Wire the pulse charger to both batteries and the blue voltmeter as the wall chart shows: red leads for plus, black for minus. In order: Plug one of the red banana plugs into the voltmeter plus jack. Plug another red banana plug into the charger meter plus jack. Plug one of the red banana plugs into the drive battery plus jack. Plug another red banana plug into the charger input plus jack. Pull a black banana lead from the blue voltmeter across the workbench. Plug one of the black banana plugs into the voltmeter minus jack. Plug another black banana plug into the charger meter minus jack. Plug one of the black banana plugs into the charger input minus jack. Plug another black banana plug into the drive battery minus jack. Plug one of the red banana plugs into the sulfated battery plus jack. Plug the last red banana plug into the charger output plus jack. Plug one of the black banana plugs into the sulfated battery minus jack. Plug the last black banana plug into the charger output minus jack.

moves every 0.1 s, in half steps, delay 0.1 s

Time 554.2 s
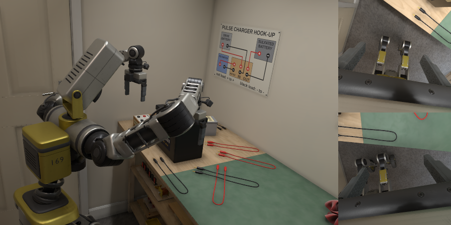C522 R528629500500600500571500429110e509579430 L466612570500600500571500429110e404586593

hold
R500496500 L500496500
R500484500e500484500 L500484500e500484500
R500468500e500466500 L500466500e500466500
R500454500e500456500 L500454500e500456500
R500446500e498454502 L500446500e501452496
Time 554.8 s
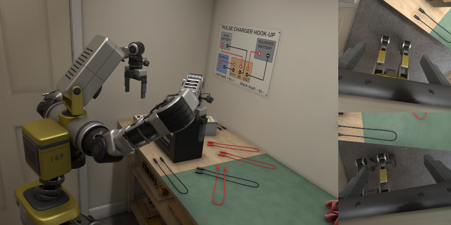C522 R528624500500600500571500429110e509576430 L466607570500600500571500429110e404583593

R500450500e498456502 L500452500e501456496
R500458500e500460500 L500460500e500460500
R500462500e500460500 L500462500e500460502
R500462500e500458500 L500460500e500460502
R498458500e500458500 L500458500e500458500
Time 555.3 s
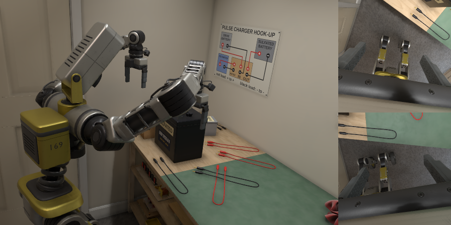C522 R528611500500600500571500429110e509564430 L466595570500600500571500429110e404571592

R500460500e500460500 L500460500e500460502
R500470500e502462498 L500470500e499464504
R500486500 L500486500
hold
hold
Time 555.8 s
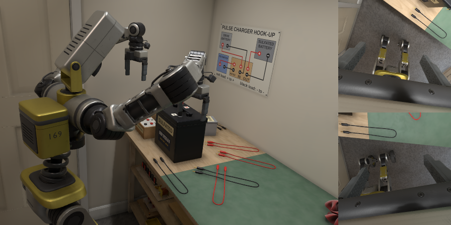C522 R528604500500600500571500429110e509555430 L466587570500600500571500429110e404562593

hold
hold
hold
B506500500
B518500500
B533500500
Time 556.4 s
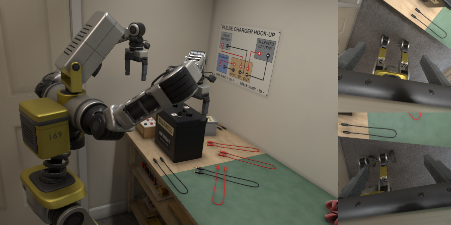C522 R528603500500600500571500429110e510555431 L466587570500600500571500429110e405562593

B546500500
B555500500
B559500500
B558500500
B553500500
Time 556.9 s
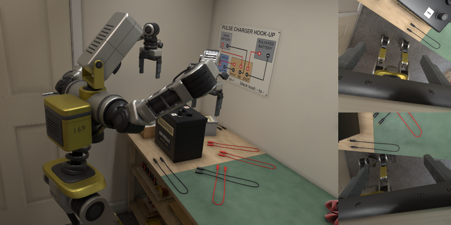C522 R546604518500600500571500429110e527555448 L483587588500600500571500429110e422562611

B544500500
B532500500
B517500500
B504500504
B499500515
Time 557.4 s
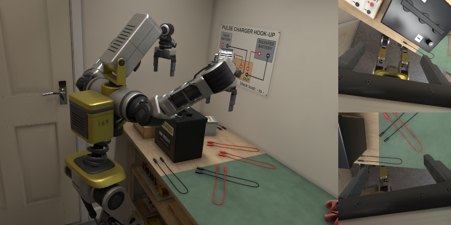C522 R561604533500600500571500429110e542555463 L499588603500600500571500429110e437562626

B499500530
R501500504 L499500504 B500500545
B500500557
L498500502 B500500566
R498500502 B501500570
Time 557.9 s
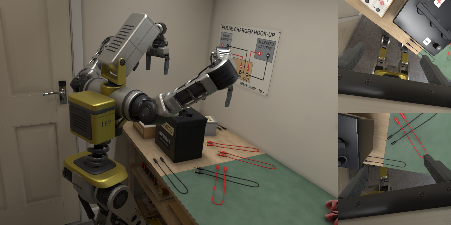C522 R558604548500600500579500439110e548555476 L487587609500600500579500439110e423562624

B501500571
L500500500 B500500568
B500500561
B500500550
R502500498 B500500537
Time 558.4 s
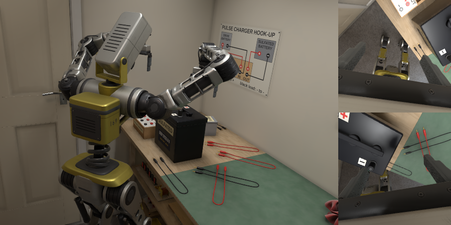C522 R547604577500600500592500461110e555555505 L463587618500600500592500461110e397562616

B500500522
L502500498
R503500497
hold
hold
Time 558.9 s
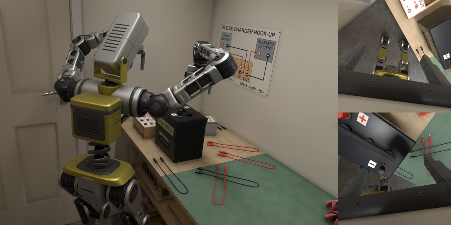C522 R542604584500600500595500468110e556555513 L456587619500600500595500468110e390562613

hold
hold
hold
B500500502
B500500511
B500500525
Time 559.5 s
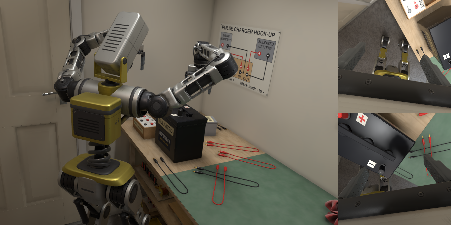C522 R542604584500600500595500468110e556555513 L455587619500600500595500468110e390562613

B500500539
R498500502 L498500502 B500500552
R498500502 B500500562
L498500500 B500500569
L498500500 B500500572
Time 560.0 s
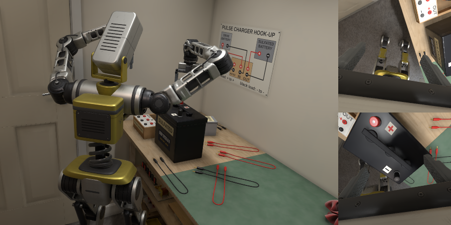C522 R529604601500600500599500486110e556555532 L437587620500600500599500486110e376562604

B500500573
R500500500 B500500571
B500500566
B500500557
B500500546
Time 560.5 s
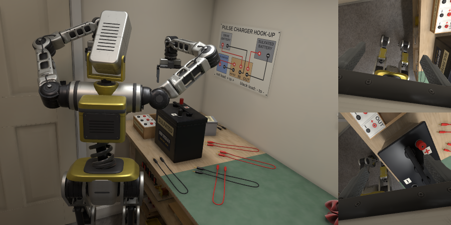C522 R504604622500600500599500512110e548555562 L411587616500600500599500512110e356562583

B500500533
L502500500 B500500518
R502500498
R504500499 L504500501
hold
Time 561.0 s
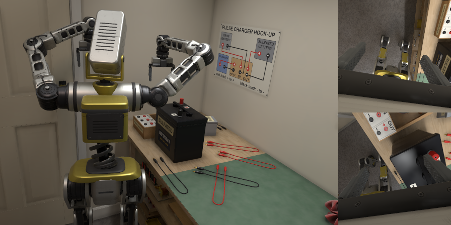C522 R496604626500600500598500520110e543555573 L403587613500600500598500520110e350562574

L500500500
hold
hold
hold
R515500497497508503460
R532500495495516505460
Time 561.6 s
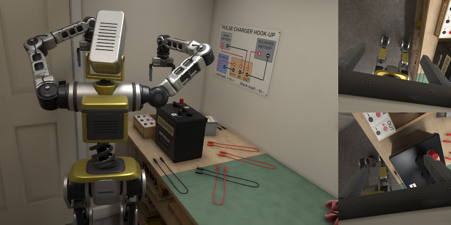C522 R496604626500600500598500520110e544555572 L403587613500600500598500520110e350562574

R545502490494522509460
R552504489491528510460
R556504488491530510465
R556504490492530508500
R554506490492530508500
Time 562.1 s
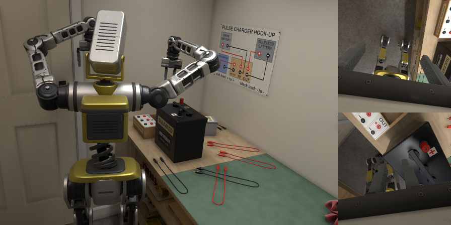C522 R508604624491599495600509498030e552562568 L403587613500600500598500520110e350562574

R554506490490530510500
R553506492490530510500
R551506491491530510500
R549508491491530510500e520536482
R547510492491530510500e515528479
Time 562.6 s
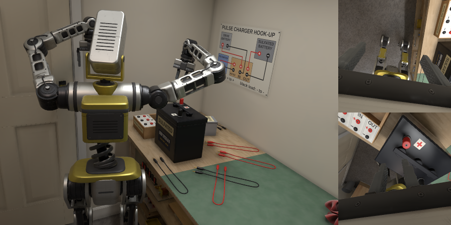C522 R522606621479597491594517470030e559574563 L403587613500600500598500520110e350562574

R545510492491530510500e513522480
R545510492491530510500e513520480
R547512492490530508500e511516480
R546514494490530508500e507510479
R544514494491530510500e503500476
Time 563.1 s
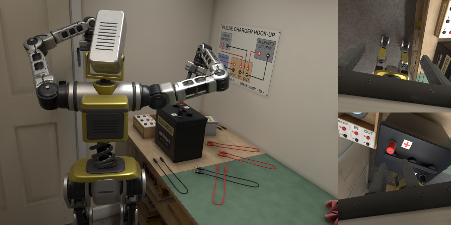C522 R535609619467594491579522443030e563580557 L403587613500600500598500520110e350562574

R543514493491530510500e500490473
R543514493491530510500e497480477
R542516495491530510500e496478481
R542516495491530510500
R540516495492528508500
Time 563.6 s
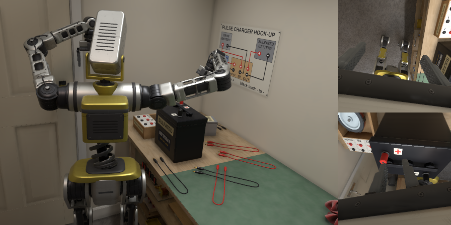C522 R547613618455589494557523421030e563578551 L403587613500600500598500520110e350562574

R538518494492528508500
R538522494491530510500
R538530496491530510500
R537538498490530510500
R535550498490530510500
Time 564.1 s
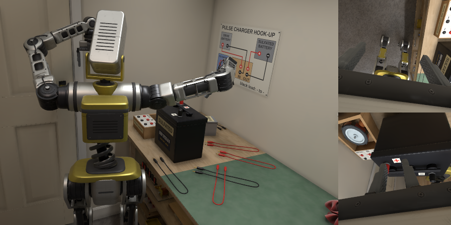C522 R557618616446584501531521407030e564579548 L403587613500600500598500520110e350562574

R535560498491530510500
R535568498491530510500
R533576499491530510500
R531584499491530510500
R531590499492530508500
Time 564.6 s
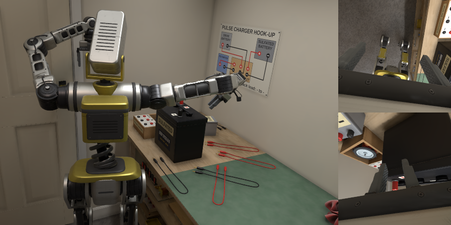C522 R567635616439579510502514401030e565583548 L403587613500600500598500520110e350562574

R531596497492530508500
R531600497491530510500
R531602499491530510500
R529598498492528508500
R523578499492524506500
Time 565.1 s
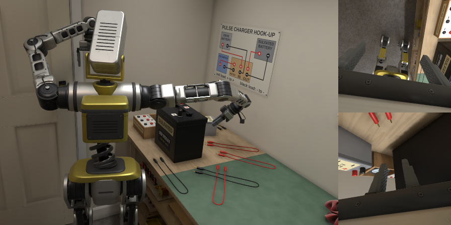C522 R575661616436574522473505404030e566593554 L403587613500600500598500520110e350562574

R516556500495516505500
R508530500498508502500
hold
hold
hold
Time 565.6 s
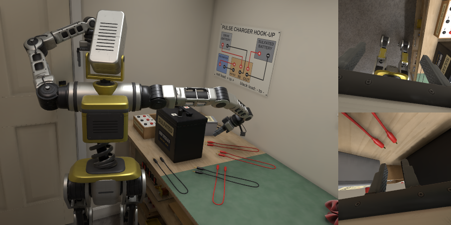C522 R579674615436572527461500408030e566601559 L403587613500600500598500520110e350562574

R496510501
R489522504
R485532505
R485538505500498500500
R485542505
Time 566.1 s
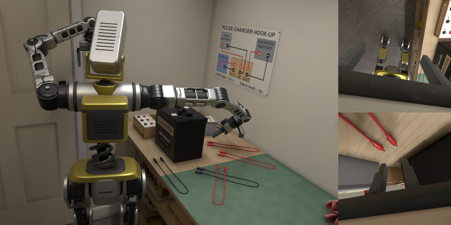C522 R577678616436572527461500408030e565602560 L403587613500600500598500520110e350562574

R487544505498498502500
R491544504
R493544503
R496534501
R498524500
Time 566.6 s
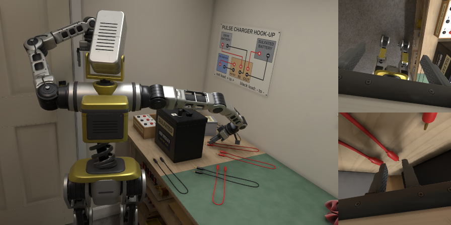C522 R574690617435572526462499407030e564610564 L403587613500600500598500520110e350562574

hold
hold
R500500500
hold
R500500500500500500470
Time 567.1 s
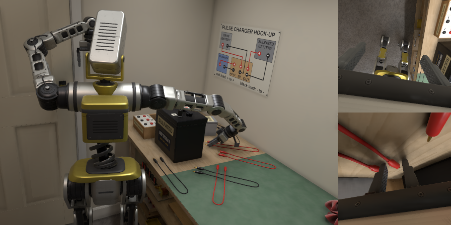C522 R573693617435572526462499407030e563613565 L403587613500600500598500520110e350562574

hold
hold
R500502500
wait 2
R500498500 L500496500
R500484500e500480498 L500482500e500482500
R500466500e500464498 L502466500e500466500
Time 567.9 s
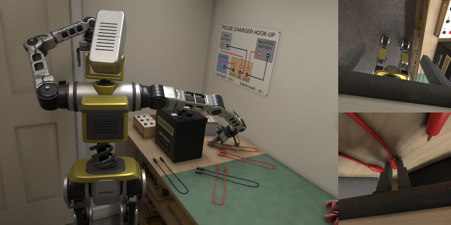C522 R574692617435572526462499407011e563613565 L403587613500600500598500520110e350562574

R500454500e500454498 L500456500e500456500
R500458500e500458500 L500460500e500458500
R502468500e500468502 L500470500e498466502
R500486500 L500486500
hold
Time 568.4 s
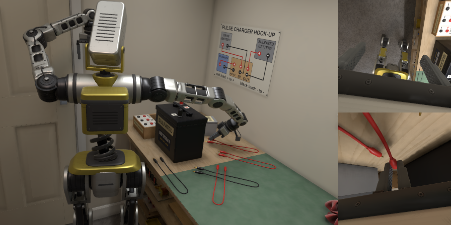C522 R574682617436572526462499407011e563603565 L403577613500600500598500520110e350552574

hold
hold
hold
R502476511501498494500
R505448524502496490500
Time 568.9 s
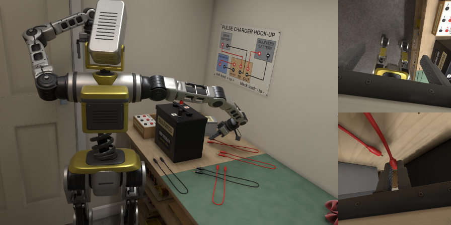C522 R573681618436573525463500407011e563601564 L403577613500600500598500520110e350552574

R509424533501494486500
R507416541502492484500
R504416546502492484500
R498426545502492484500
R494444546502492482500
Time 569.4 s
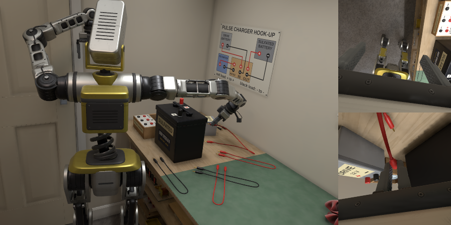C522 R575662627445580523469505405011e565592561 L403577613500600500598500520110e350551574

R489462547502492480500
R483478547503490478500
R479486549502488474500
R478488552503486470500
R475490558503486470500
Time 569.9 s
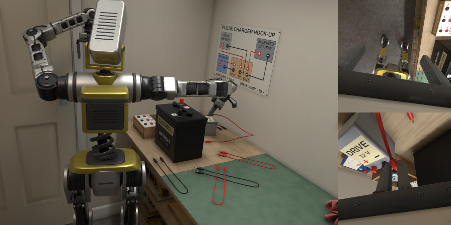C522 R571653640461590520480513403011e564592563 L403577613500600500598500520110e350551574

R472492559503486470500
R472492561503488470500
R471492563505488470500
R471492565505486470500
R471494565503486470500
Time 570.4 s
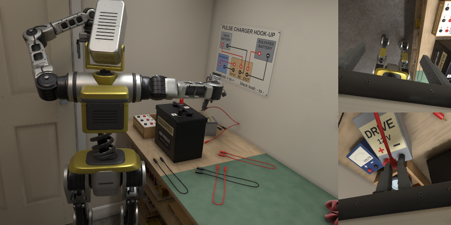C522 R562651658487597519499519402011e559598576 L403577613500600500598500520110e350551574

R471494563503488470500
R472494561503488470500e465502554
R472494559503486470500
R473494557503486470500
R472498553503486470500
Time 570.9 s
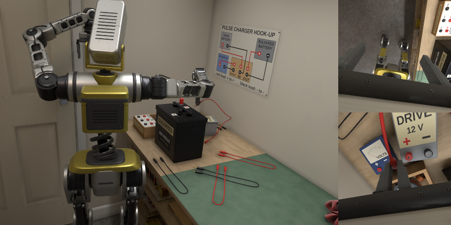C522 R555649675511597521517519403011e549600591 L403577613500600500598500520110e350551574

R475498548503488470500
R478498544505488470500
R476500542504486472500
R473504539502486472500
R472506535503486470500
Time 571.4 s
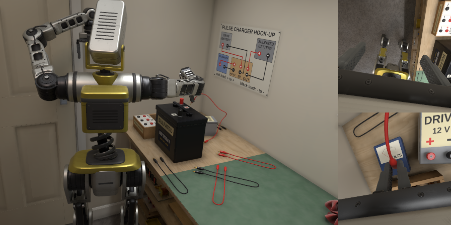C522 R549649686532591526532516406011e541601599 L403577613500600500598500520110e350551574

R470510532503486470500
R469516530503486470500
R468518525503488470500
R467520521502488472500
R469520520504486472500
